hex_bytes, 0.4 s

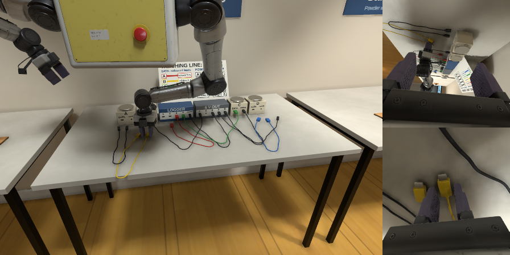R -219 506 907, 0 100 0, 100 0 -7, 28. L -575 241 940, 47 88 7, -15 0 99, 94. Base. Camera 1270, -1 47 88, 100 2 0

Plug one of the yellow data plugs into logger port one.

7FF7F7866800800800B47800800800800800800000800800800
